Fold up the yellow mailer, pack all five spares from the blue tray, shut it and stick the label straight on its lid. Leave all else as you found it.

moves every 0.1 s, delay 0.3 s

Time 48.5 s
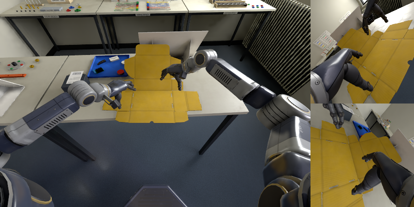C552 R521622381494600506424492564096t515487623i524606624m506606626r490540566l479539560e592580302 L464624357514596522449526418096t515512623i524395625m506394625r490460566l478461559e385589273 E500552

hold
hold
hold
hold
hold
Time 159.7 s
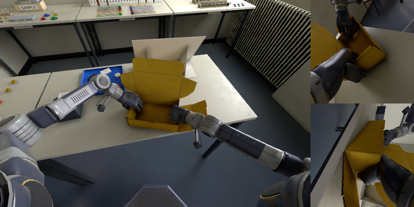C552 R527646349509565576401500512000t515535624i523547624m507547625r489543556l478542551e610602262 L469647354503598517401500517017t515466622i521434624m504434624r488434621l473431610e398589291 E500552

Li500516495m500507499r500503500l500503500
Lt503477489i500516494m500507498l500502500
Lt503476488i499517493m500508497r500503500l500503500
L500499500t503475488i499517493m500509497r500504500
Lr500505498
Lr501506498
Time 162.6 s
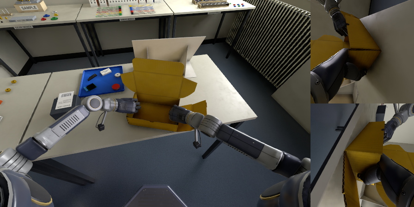C552 R527646349510565576401501512000t515535624i523547624m506547625r489543556l478542551e609602263 L469647357513577562401504516005t517462623i521442625m504442623r488441622l473440609e391602271 E500552

Lm500502499
hold
Ll500501500
L499510501506501499500
hold
hold
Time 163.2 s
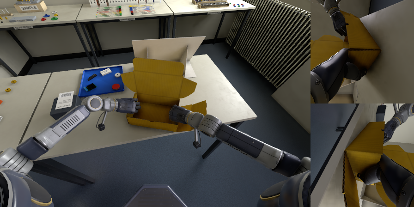C552 R527647349510565575401501513000t515535624i523547624m506547625r489543556l478542551e609602264 L468647358513577562401504516005t517462623i521442625m504441624r488441622l473441609e391603271 E500552

L499512501
L499514501506501499500
L499515501507501499500
L499517501
hold
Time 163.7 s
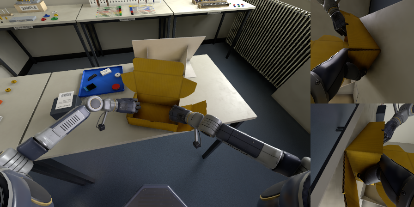C552 R527647350510565575401501513000t515535624i523547624m506547625r489543556l478542551e609602264 L468648358513577562401504516005t517462623i521442625m504441624r488441622l473440609e392603271 E500552

hold
Rt502525490i495482490m499495497 L499514501506502499500
Rt501509497i498494497m500498499 L499510501505502499500
Rt500499500i500501500m500501500 L499507501
R500500501t500498500i500502500m500502500 L500504501505501499500
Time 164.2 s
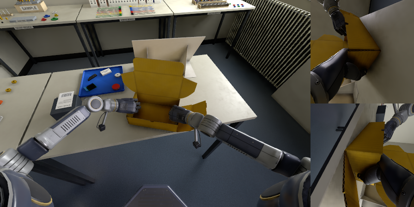C552 R527647350510565575401501513000t515535624i523547624m506547625r489543556l478542551e609602264 L468648358513577563401504515005t517462623i521442625m504441624r488441622l473440609e392603271 E500552

R500495501t500497500i500503500m500503500 L500503501504501499500
R501488500t500497500i500504500m500504500 L500501500
R501478500501500500500t499489500i500514500m500517500r500498503l501499504 L500501500503501498500
R504470498499501501500i501515501m500518500r501497504l500499503
R512467493495506504500t500495500i501514500r500499505l501498506
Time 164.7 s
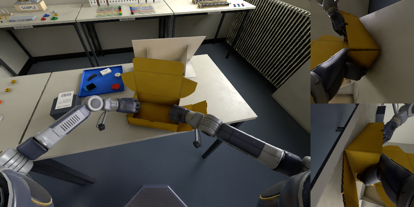C552 R527646349509565575401501512002t516532624i523550625m507549625r489543556l478542551e610602264 L469647357512577562401503516005t517461623i521442625m504441624r488441622l473440609e392603271 E500552

R522467489490511507500t500501500i501507500r500499503l500500503
R528466487487514510500i500503500l500500503
R532466485485515511500r500500502l500500502
R533467484485516511500r500500502
R530470486486515510500
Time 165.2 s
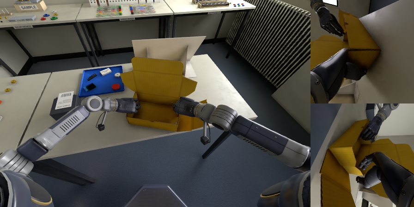C552 R534629345512573567403495523029t515524624i524568625m507568625r490541561l478540556e616592263 L469647357514576563402504517005t517461623i521442625m504441624r488441622l473440609e392603270 E500552

R518482491491509507500r500500502l501500501
R506494497r500500502
Rr500500502
Rl500499501
Rr500500501
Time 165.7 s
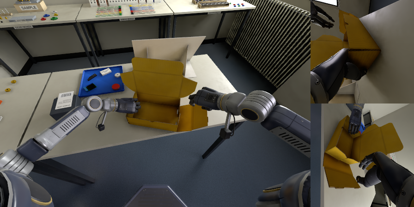C552 R547615338511588546413486547028t515525624i523568625m507568625r490540564l478540559e623579253 L469647357514576564402504517005t517461623i521442625m504441624r488441622l473440609e392603270 E500552

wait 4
Rt500499500i500502500
Rt500491502i500511503m500506502r500499505l501500501
Rt500478502i499523503m499519503r499501525l502497513
Rt500470500i498532499m498526502r497526550l499509538
Rt500472497m498527500r497560549l493541547
Rt500482496i498515496m498521498r499559530l491565529
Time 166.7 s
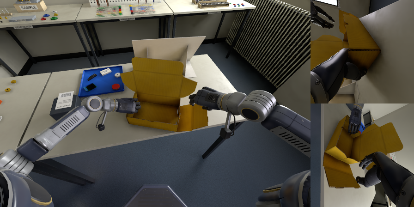C552 R548615338511588546413487547038t515520626i523575627m507571626r490539569l479539560e623578253 L469647357514576563402504517005t517461623i521442625m504441624r488441622l473440609e392603270 E500552

Rm499513498r500543506l494556505
Rr501515498l499526495
Rm500502499r500508499l501509495
Rl500505497
hold
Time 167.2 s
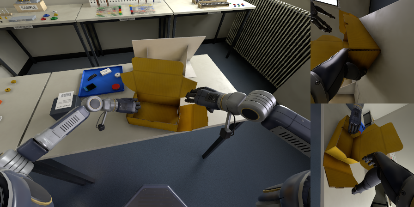C552 R548615338511588546413487547096t515488623i521605624m504605626r488601622l472599605e623578253 L469647357514576563402504517005t517461623i521442625m504441624r488441622l473440609e392603270 E500552

hold
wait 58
R511499496494506507500t500506502i500498501m500498500r500498500l500499501
R522497493487511514500t500517502i500489501m500489500r500489500l500492504
R527496491486513516500i500489501m500488500r500489500l500491505
R527497491486513516500t500512500i500487500m500488500r500489500
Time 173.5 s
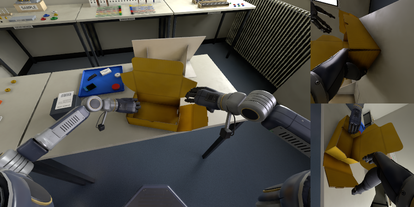C552 R548615338511588546413487547096t515488623i521606624m504606625r488607622l472604602e623578253 L469647357514576563402504517005t517461623i521442625m504441624r488441622l473440609e392603270 E500552

R526500491487513516500t500508499i500489500m500488500r500489500l501495503
R527505492489512516500t500503500i500489500m500489500r500489500l501491503
R527515492492511514500t500505500i500495500m500495500r500496500l501490502
R525525492496509512500t500502500i501500500m500501500r500496500
R515529495499505508500t500508500i500499500m500500499l500497500e487524481
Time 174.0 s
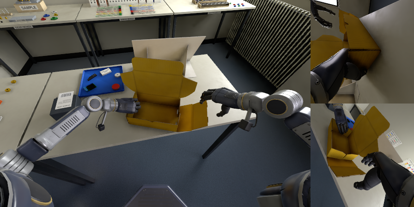C552 R561615333492597523432478570069t515506625i521590625m504591625r488592622l472595607e623579239 L469647357514576563402504517005t517461623i521442625m504441624r488441622l473440609e392603270 E500552

R503529499501500505500t500501500m500497500e489520493
R490522503502496503500t500505500i500496500m500497500
R481513505503493501500t500498500i500499500
R475503506504491499500
R472496506505489498500 Li499506497r500503499l499501500
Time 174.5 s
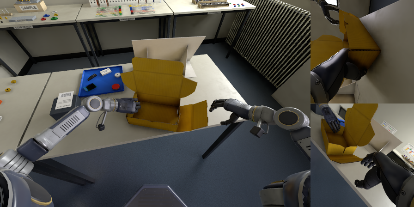C552 R570626330476595518446471579058t515512625i521584625m504586625r488584622l473585609e617592228 L469647357514576563402504517005t517462623i521442625m504441624r488441622l473440609e392603270 E500552

R471487508506486496500
R470482509505484494500e509488535
R469484510505484492500e509484540 Ll500502500
R469487510505484492500e505485542
R468490510504484492500
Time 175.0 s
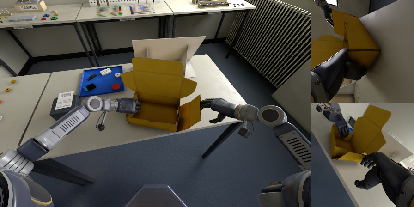C552 R557628334473594521431466564056t515511625i521582625m504583625r488584622l473585609e616596237 L469647357514576563402504517005t517462623i521442624m504441624r487441622l472440610e392603270 E500552

R467494510504484492500
R465499510503485492500
R465504509502487491500e489486546 Ll501501499
R468511508501490490500e487485543
R470517506500492489500i501505500
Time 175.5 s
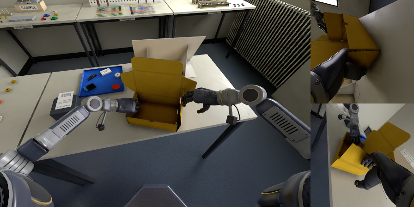C552 R540622340481596521411474537056t515511625i521583625m504583625r488584622l473585609e618588260 L469647357514576563402504517005t517461623i520442624m504441624r487441622l472441610e392604269 E500552

R477522504499494489500i501507500 Ll500501500
R486526503498497490500i501507500 Lt500485494
R494526500499499493500i500506501
R499523497500500496500e495503505
R501514497 Li500505498
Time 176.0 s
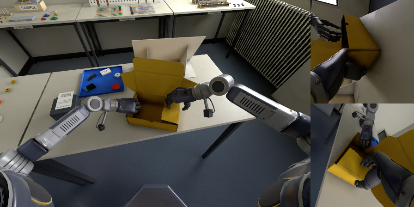C552 R525628344494598519402490520055t515511625i521580625m504583625r488584622l473585609e610582283 L468647357513576563401503517005t517462624i520442624m504441624r487441622l473440609e392603270 E500552

Rt500501500i500501500
Rt501506500i500498500m500498500r500496500l500497500
Rt501508500i500496500
hold
R502504499t500506499m500497500r500498500l500498500
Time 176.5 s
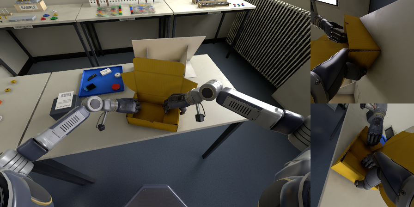C552 R523639344503598518402500518059t515511625i521587626m504583625r488584622l473585609e608583285 L469647357513576563401503517005t517462623i520442624m504441624r487441622l473440610e392603270 E500552

R503509499i500497500
R504511499i500496500m500496500r500498500
R504511499t500504500i500495500m500496500r500497500l500498500
R503511499t500504500m500496500l500497500 Li500505499
R504511499t500505500i500496500r500497500l500497500
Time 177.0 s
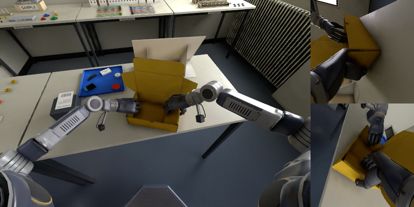C552 R524640344503598518402500518053t515516624i521585626m504583625r488580622l473581609e608584285 L469647357513576564401503517005t517462623i521442624m504441624r487441622l473440610e392603270 E500552

R504510499t500505500i500496500m500497500r500497500l500497500 Ll499502499
R503509498t500504500m500496500r500496500l500497500
R502505499t500504499i500496499m500496500r500496500l500496500
Rt500504499i500496499m500496500r500496500l500496500 Ll500501500
Rt500504499i500496499
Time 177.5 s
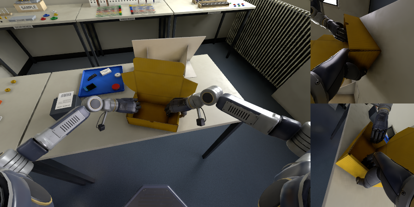C552 R526645344503598518402499518042t515522624i521580626m504578625r488576622l473578609e608587282 L469647357513576563401503517005t517462623i521442625m504441624r487441622l473440610e392603270 E500552

R500500499t500504500i500496500m500497500r500498500l500498500
Rt501506499i500496500m500497499r500498500 Ll500502500
Rt501507499i500496500m500496500l500498500
R502500499t501509498i500495499m500495499r500497499l500498500
R504500499t501510498i500495499l500498500
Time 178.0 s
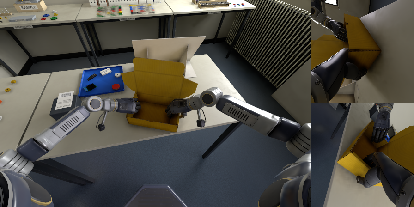C552 R526647344503598518402500518033t515526623i521575625m504573625r488571622l472573609e608588282 L469647357513576564401503517005t517462623i521442625m504441624r487441622l473440609e392603269 E500552

R504500498t501510498i500494499m500495499r500497500l500498500
R505500498t501510498i500494499m500494499r500498500l500498500
R505500499i500492499m500493499r500497499
R505500499t500510497i500491499m500492498r500496499l500498500
Rt500511496i500489498m500490497 Ll501502499
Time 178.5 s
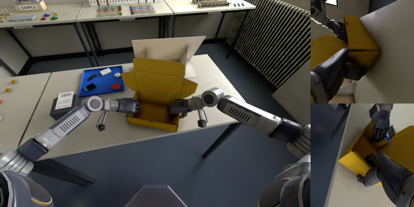C552 R528647344503598518402500518025t516531623i521572625m504571625r488569622l472570609e609588281 L469647357514576564401503517005t517462623i521442625m504441624r487441622l473440610e392603269 E500552

Rt500512496i499488498r500496499
Rt501513496
Rt501514495i499488497r500496499
Rt501515495i500488497m501490497
Rt501516495i500487497r500496499
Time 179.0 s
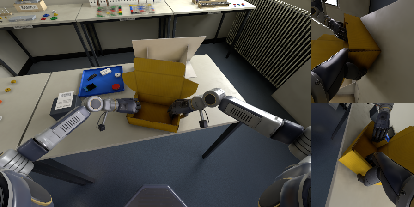C552 R528647343502598518402499518023t516533623i521572625m504571625r488569622l472568609e610588280 L469647357514576564402504517005t517461623i521442625m504441624r487440622l473440610e392603270 E500552

Rt501517494i500487497m500489497r500495499l500499500
Rt501518494i500487497l500498500
Rt502519493i500487497m500489497r500496499 Ll500501500
Rt502520493i500487497r501496499l500498500
Rt502520492i499487497m501490497r501496499l500498500
